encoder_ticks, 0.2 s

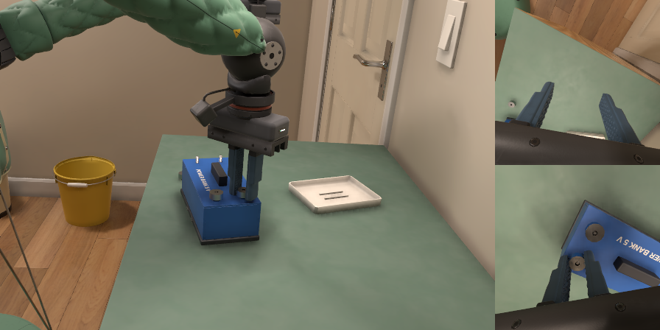R joints -23 137 15 113 127 -62 160, 679 -403 83, 0 0 -100, -77 63 0, 19. L joints 112 30 -89 100 -69 98 -7, 717 19 202, -1 0 -100, 98 20 -1, 60. Torso joints 455. Camera 598 -1126 416, 11 92 -38, 99 -9 7
1783,3608,2221,3336,3489,1346,3863,19,3320,2388,1033,3191,1260,3160,1974,60,455

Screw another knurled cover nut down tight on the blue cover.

1781,3608,2223,3334,3494,1341,3861,34,3321,2388,1033,3191,1260,3160,1974,60,455
